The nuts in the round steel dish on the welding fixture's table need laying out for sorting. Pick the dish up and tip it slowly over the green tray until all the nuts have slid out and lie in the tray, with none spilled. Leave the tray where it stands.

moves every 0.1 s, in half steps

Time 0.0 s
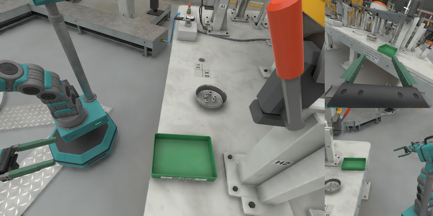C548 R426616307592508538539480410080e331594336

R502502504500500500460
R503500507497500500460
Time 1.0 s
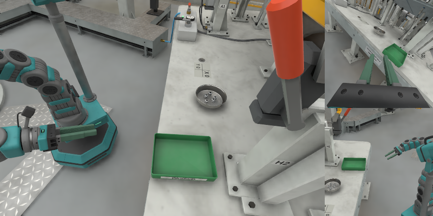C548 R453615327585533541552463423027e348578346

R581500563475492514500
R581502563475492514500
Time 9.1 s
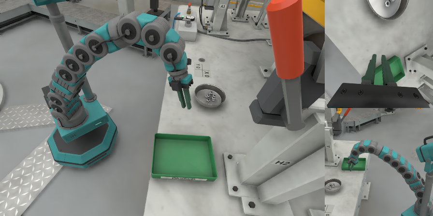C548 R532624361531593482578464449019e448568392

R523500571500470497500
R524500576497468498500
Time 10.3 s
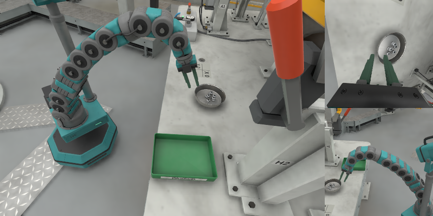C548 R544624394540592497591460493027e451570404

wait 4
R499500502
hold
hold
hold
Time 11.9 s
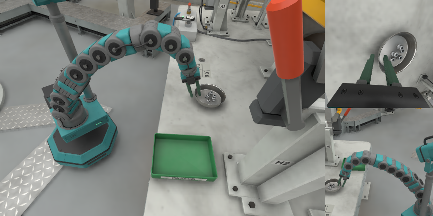C548 R549639393536593497593463493027e458576403

R500508503
hold
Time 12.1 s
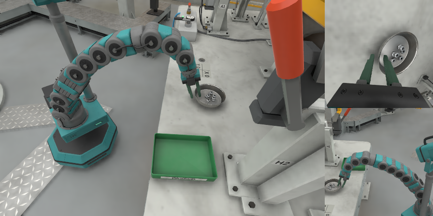C548 R549640393537593497593463493027e458577403

R499500504500498500473
hold
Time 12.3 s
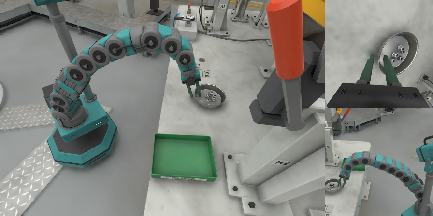C548 R549640393537593497593463493027e459577403

R499500502500500500500
hold
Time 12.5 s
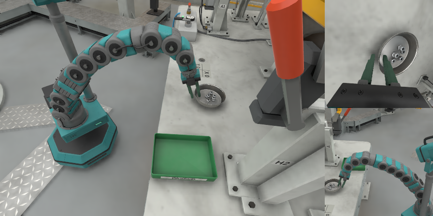C548 R549640393536593497593463493019e459577403

hold
hold
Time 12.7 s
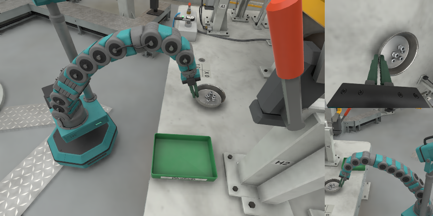C548 R549640393536593497593464493003e459577403

hold
hold
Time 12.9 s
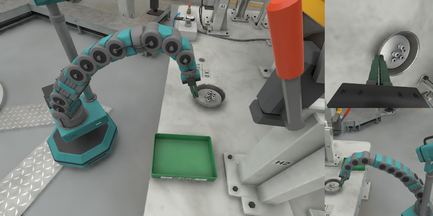C548 R549640393536593497593464493002e459577403

hold
hold
R499490504
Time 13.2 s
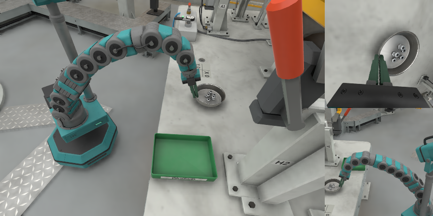C548 R549640393536593497593464493002e459577403

R498480503
R497462500500506497500
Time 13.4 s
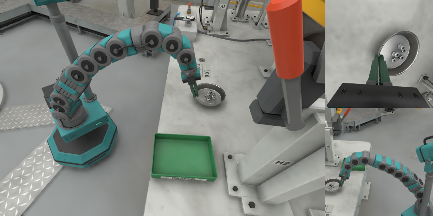C548 R549639393535594497593465493002e459577403

R496446495500512497500
R485438480500518497500
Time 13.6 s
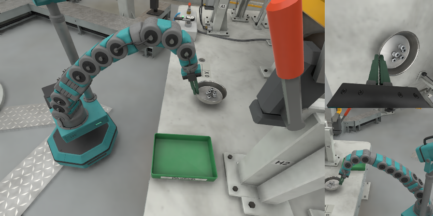C548 R549633392535594495593465489002e460576403

R473444459500524497500
R464458440501530496500
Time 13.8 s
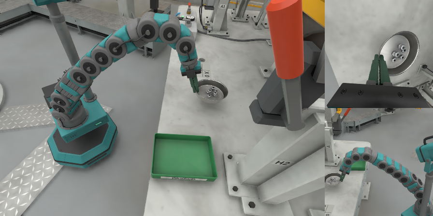C548 R546627388535593492591464481002e458575401

R460478429501532498500
R457490423501532498500
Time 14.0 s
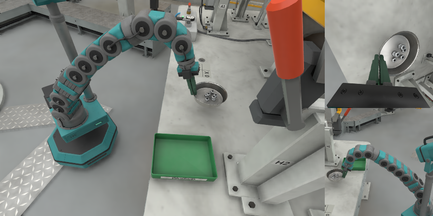C548 R541625380533593488588464469002e455572399

R459496419500530497500
R459494419500530497500
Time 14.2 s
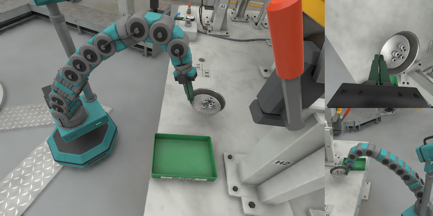C548 R537625370532593484584464458002e451570396

R460496422500532497500
R463494422503532500500
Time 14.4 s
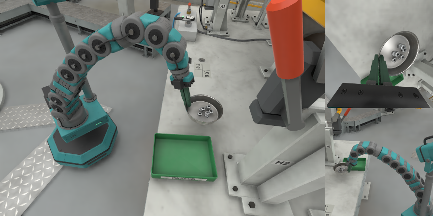C548 R533625361530593481578464448002e449568393

R464492423506530499500
R465492421508528496500
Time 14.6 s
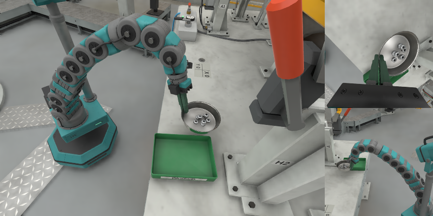C548 R529624352527594480571466438002e448568388

R466490427508528496500
R472492436505524496500
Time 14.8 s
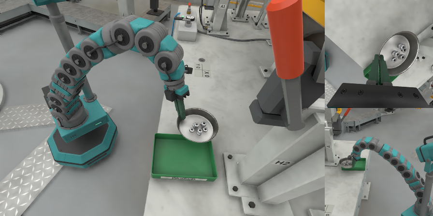C548 R525623344526595480563468429002e447568382

R478496448504518498500
R484496467501514498500
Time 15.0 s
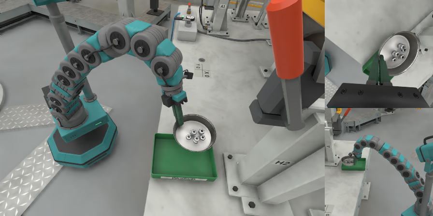C548 R523623337525595481558470424002e446568378

R491496481500508497500
R497494493
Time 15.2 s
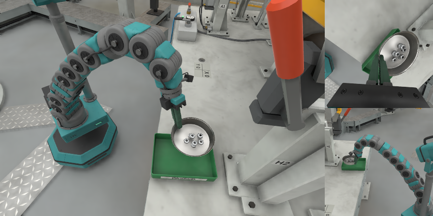C548 R522623335524595480555470422002e446568377

R500496497497500498500
hold
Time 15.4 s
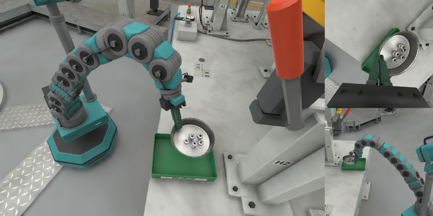C548 R522623334525595480555469422002e446568377

hold
R500496503501500496500
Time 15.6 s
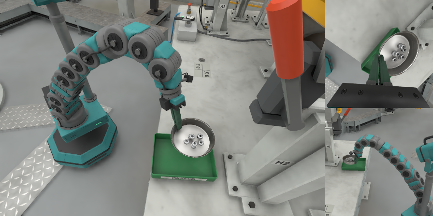C548 R522623334525595479555469422002e446568377

R500492503503500495500
R500488503507502493500
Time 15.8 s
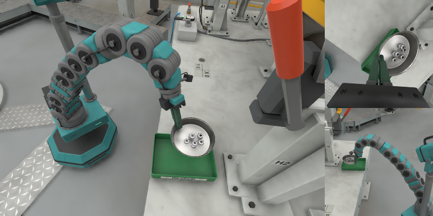C548 R522622335526595481554469422002e445568377

R502488504513502489500
R502484504517504487500
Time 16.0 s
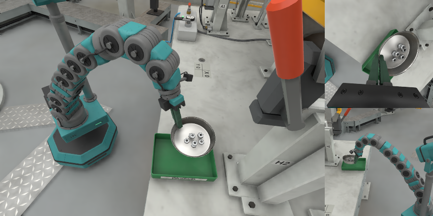C548 R522622335529595486553472420002e444568374

R503484502519506487500
R504484501519508487500
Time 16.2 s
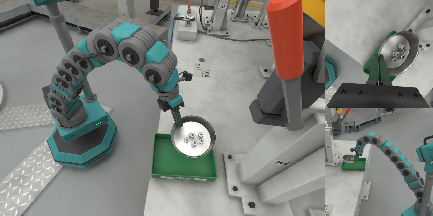C548 R522620335532594493550477416002e443568371

R501484498519508487500
R500486500520506485500
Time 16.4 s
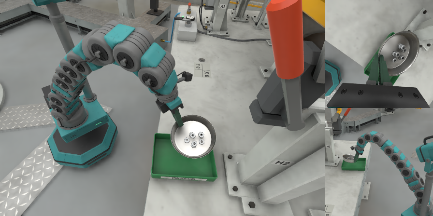C548 R522619335536593499546481413002e441568368

R500486500520506485500
R500486500519504487500e539554432
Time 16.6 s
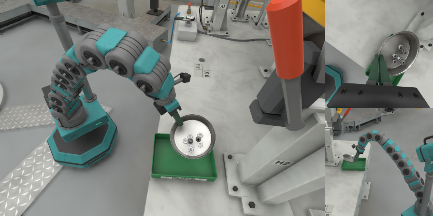C548 R522618335541591506543486411002e438568364

R502488501520502485500e536556432
R501490498522502484500e533558430
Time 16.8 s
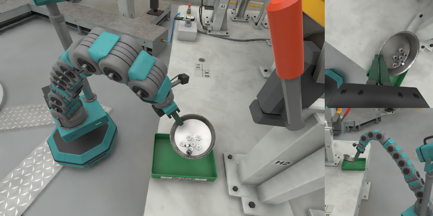C548 R523617335545588513543491410002e436569361

R500490497519500484500e535560434
R498490496519500484500e531560436
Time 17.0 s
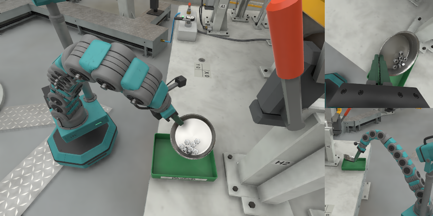C548 R523616335550585519542496409002e433570357

R498492499520500485500e532562434
R496494495520502485500
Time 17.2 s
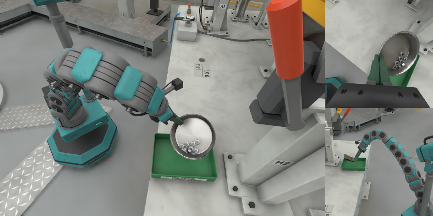C548 R522615335554580526542501409002e431571354

R498494496522502484500
R498496496522502484500
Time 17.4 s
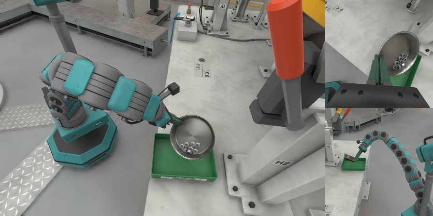C548 R522615335558575532542506410002e428572350

R496498495519500484500
R495498494518500486500
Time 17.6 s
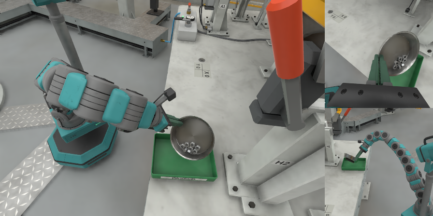C548 R522615334562569538543511410002e425575347

R495500494519502487500
R496502495518502488500
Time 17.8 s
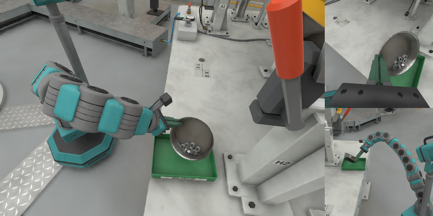C548 R521616333565563542543515411002e422577344

R496502495517500487500
R497502493517500487500
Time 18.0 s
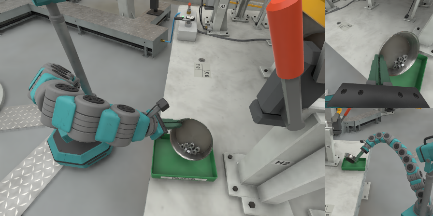C548 R521616333567558546544519412002e421579341

R497502493515502489500
R496502495513502489500
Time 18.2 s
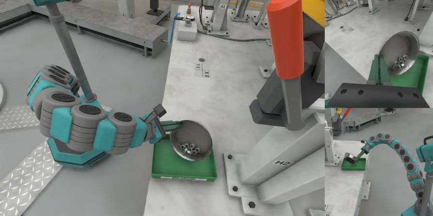C548 R521617333570552549545522413002e419582339

R495502494513500489500
R496502495514500490500
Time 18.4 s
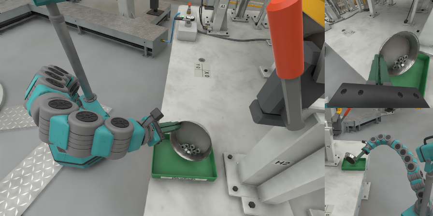C548 R521617332571548551546524414002e418584337

R496500495513500492500
R496498495513500492500
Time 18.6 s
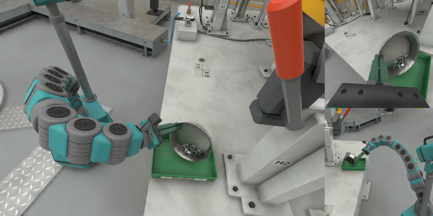C548 R520617332572543554546527416002e417586335

R495496494514502490500
R495496494513502489500
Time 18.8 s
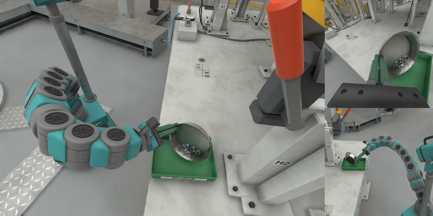C548 R520617331574539556547530417002e416588334

R495494494511500491500
R496496492513500492500
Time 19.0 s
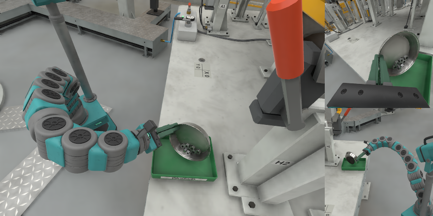C548 R519616331575534557548532418002e415590332

R497496493514500490500
R497494493513502489500
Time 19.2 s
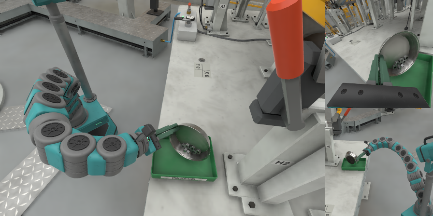C548 R519616330575529559549534420002e415592331

R496496492511502491500
R493494493513502492500
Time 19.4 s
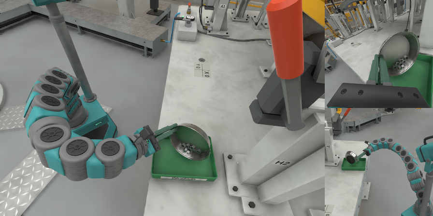C548 R519615330576525560550536421002e414594330

R496496492513500492500
R496494492513500489500e547558472
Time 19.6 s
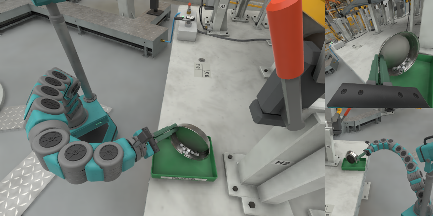C548 R518615329577521561551538423002e414596329

R496494492513502489500e541552470
R493494490514502490500e539552469
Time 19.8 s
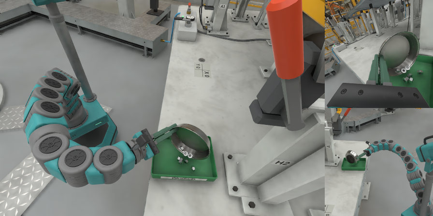C548 R518614329577515562553539425002e413597328

R493494490513502492500
R493494490513502492500
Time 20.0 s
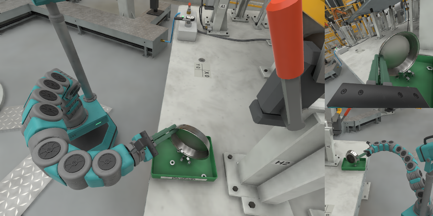C548 R518614328578511562553541426002e412599326

R494492491513500492500
R494496491511500491500e547558475
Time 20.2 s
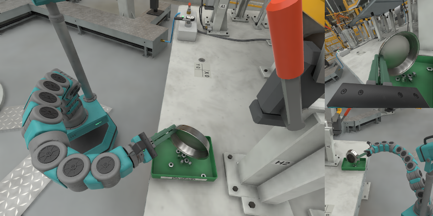C548 R517613327578506563555543428002e412601325

R494496491511502491500e542554476
R494498491510502493500e539548476
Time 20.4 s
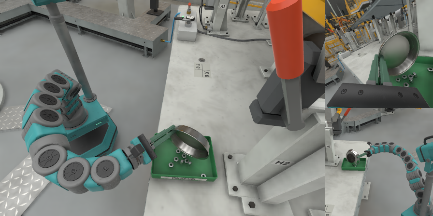C548 R517613326578501563556544430002e411602324

hold
R496500495504500498500
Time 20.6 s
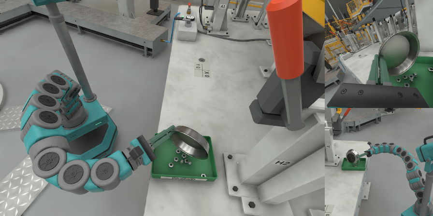C548 R517613326578499563556545431002e411603324

hold
hold
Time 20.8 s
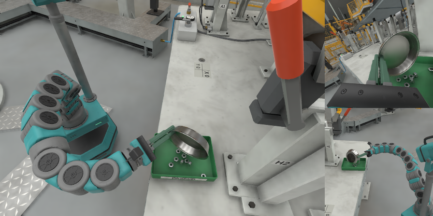C548 R517613326578499563557545431002e411603324

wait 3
R497500493
R497500490
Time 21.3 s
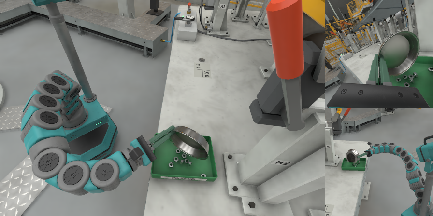C548 R516613326578499563557545431002e411603323

hold
hold
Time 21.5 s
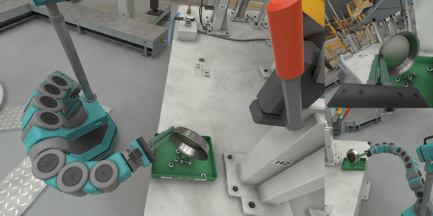C548 R516613325578499563557545431002e411603323

hold
hold
R498494496498500499500
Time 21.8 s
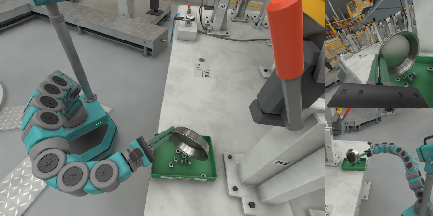C548 R516613325578499563557545431002e411603323

R498486499491498499500
R501476508483494500500
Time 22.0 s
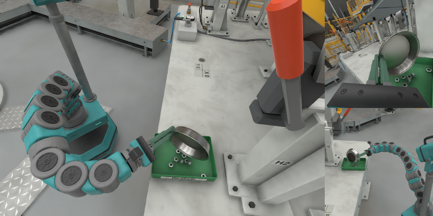C548 R516611325577501564557543430002e412602324

R506470519474490501500
R514478535470490501500
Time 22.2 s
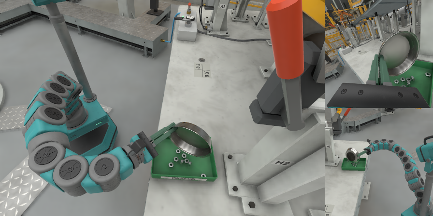C548 R517608327574509566560536428002e416598325

R520492551468488500500e573500501
R519504553467488501500e572498500
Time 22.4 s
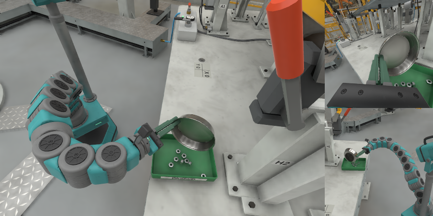C548 R519607333571519568563527427002e419593328

R521514547467490501500
R524514549467490501500
